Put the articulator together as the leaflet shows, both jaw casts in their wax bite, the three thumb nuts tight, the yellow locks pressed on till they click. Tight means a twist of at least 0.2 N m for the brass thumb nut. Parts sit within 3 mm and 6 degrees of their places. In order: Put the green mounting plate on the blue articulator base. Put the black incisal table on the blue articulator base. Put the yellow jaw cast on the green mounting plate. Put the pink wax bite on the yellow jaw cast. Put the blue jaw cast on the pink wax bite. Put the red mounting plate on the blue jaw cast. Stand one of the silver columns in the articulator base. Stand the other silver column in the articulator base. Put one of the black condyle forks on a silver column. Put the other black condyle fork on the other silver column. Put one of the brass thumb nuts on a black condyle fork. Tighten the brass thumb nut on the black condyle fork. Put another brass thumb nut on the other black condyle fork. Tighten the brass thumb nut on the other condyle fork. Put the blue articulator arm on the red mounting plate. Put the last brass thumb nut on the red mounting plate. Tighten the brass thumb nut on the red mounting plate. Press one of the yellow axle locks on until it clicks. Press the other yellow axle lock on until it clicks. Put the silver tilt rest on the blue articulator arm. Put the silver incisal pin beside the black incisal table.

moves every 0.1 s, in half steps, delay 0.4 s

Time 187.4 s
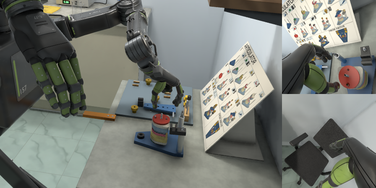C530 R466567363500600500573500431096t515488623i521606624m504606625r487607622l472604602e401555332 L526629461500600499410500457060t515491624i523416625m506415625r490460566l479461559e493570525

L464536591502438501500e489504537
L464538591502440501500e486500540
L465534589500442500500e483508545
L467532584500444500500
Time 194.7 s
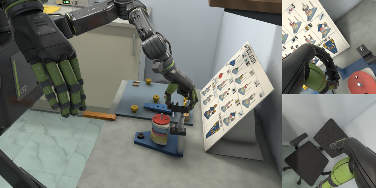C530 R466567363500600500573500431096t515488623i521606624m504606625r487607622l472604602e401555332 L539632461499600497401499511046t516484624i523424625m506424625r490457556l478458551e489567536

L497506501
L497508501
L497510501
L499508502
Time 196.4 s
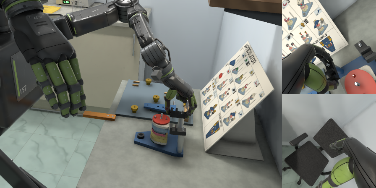C530 R466567363500600500573500431096t515488623i521606624m504606625r487607622l472604602e401555332 L539638461499600497401500511046t515484624i523424625m506424625r490457556l478458551e490570536

Lt500502500i500498500m500498500
Lt500503500i500496500m500496500
L497502501t500506500i500493500m500493500r500501501l500501501
Lt500505500r500501502l500500503
L499498502t500502500i500497500m500497500r500502506l500501504
Lr500501504l501503504
Lt500499500l501502504
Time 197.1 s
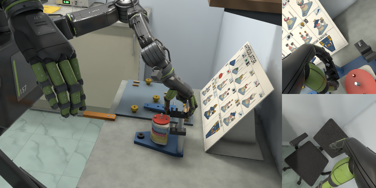C530 R466567363500600500573500431096t515488623i521606624m504606625r487607622l472604602e401555332 L539638461499600497401500511052t515488624i523421626m506420626r490457556l478458551e490570536

Lr500502503l501501504
Lr500502503l500500502
Lr500501503l500500502
hold
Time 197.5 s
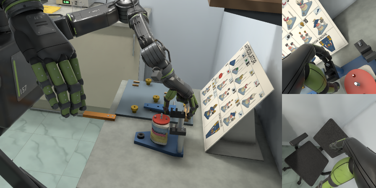C530 R466567363500600500573500431096t515488623i521606624m504606625r487607622l472604602e401555332 L539638461499600497401500511060t514491624i523416626m507416626r490459561l478461556e490571536

hold
L497494501r500499501
L497486501r500499501
L497472501r500499501
L498452504
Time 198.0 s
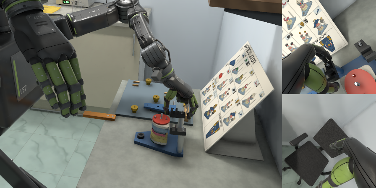C530 R466567363500600500573500431096t515488623i521606624m504606625r487607622l472604602e401555332 L539638461499600497401500511059t514490624i523416626m507416626r490461565l478461560e490571536

L493450519t501490500i500509500m500510500
L482476551502500501500t501496500i500502500m500502500
L476506579i500501500m500502500e468504569
L473526589t500496500i500506500m500505500e462514577
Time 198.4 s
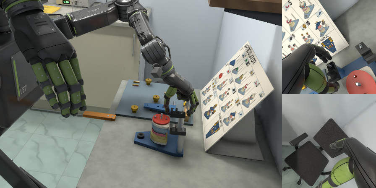C530 R466567363500600500573500431096t515488623i521606624m504606625r487607622l472604602e401555332 L539634461499600497401500511059t514490624i523416626m507416626r490460566l478461560e490569536

L473534589t500496500i500505500m500506500e460524576
L473536589t500496500i500506500m500505500
L473536587502500501500t500497499m500502499
L473538587503500499500t500489498i500507499m500506498r500500498l501500498
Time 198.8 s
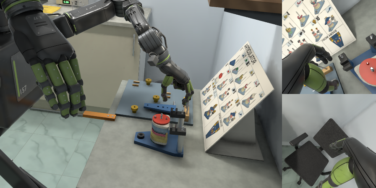C530 R466567363500600500573500431096t515488623i521606624m504606625r487607622l472604602e401555332 L535631473499600497401500511050t515486624i524420626m507420626r490460566l478461560e485568546

L473536585t500499500i500501500m500502500r500500501l501500500
L473534585i500499500m500499501r500500501
L477532577i500497500l500500501
L482524558502500501500
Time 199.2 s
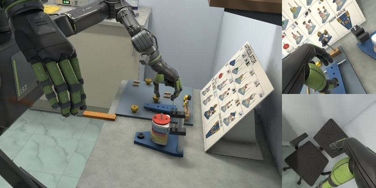C530 R466567363500600500573500431096t515488623i521606624m504606625r487607622l472604602e401555332 L529639492499600498401500511038t515480624i523427626m506427625r490460566l478461560e474574563

L487514536
L493504514
L498500504
L500498500
